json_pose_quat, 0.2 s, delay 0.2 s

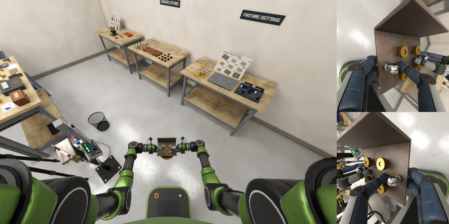R 448 -36 87, 13 62 -78, 7 -79 -61, 23, tips 0 -19 146, 12 25 148, -12 18 147. L 447 64 90, 18 -61 -78, -5 -79 61, 23, tips 0 18 145, 12 -26 149, -12 -18 147. Base. Head 0 52. Camera 116 2 1024, 62 0 -79, 0 -100 0
{"right": {"position": [0.448, -0.036, 0.087], "rotation": [0.326, -0.943, -0.012, -0.072], "gripper": 0.023, "thumb": [0.000, -0.019, 0.146], "index": [0.012, 0.025, 0.148], "middle": [-0.012, 0.018, 0.147]}, "left": {"position": [0.447, 0.064, 0.090], "rotation": [0.322, 0.942, 0.003, 0.094], "gripper": 0.023, "thumb": [0.000, 0.018, 0.145], "index": [0.012, -0.026, 0.149], "middle": [-0.012, -0.018, 0.147]}, "base": [0.000, 0.000, 0.000], "head": [0.001, 0.901]}

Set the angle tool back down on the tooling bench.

{"right": {"position": [0.446, -0.036, 0.090], "rotation": [0.320, -0.944, -0.016, -0.075], "gripper": 0.008, "thumb": [0.000, -0.018, 0.146], "index": [0.012, 0.017, 0.146], "middle": [-0.012, 0.011, 0.145]}, "left": {"position": [0.444, 0.063, 0.094], "rotation": [0.316, 0.944, 0.000, 0.096], "gripper": 0.008, "index": [0.012, -0.017, 0.147], "middle": [-0.012, -0.009, 0.144]}, "base": [0.042, -0.074, -0.254], "head": [-0.001, 0.901]}
